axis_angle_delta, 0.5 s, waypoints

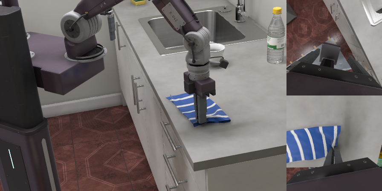R 81 -614 22, -1 -2 -100, -53 -85 2, 6. L 343 -23 128, 0 0 -100, 0 -100 0, 110. Camera -1067 -1239 787, 72 53 -46, 55 -83 -9

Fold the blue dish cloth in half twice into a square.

right position: -0.1 0.0 -0.5; rotation: -0.40 0.85 0.35 0.1; gripper: 0.4
left position: 0.0 0.0 0.0
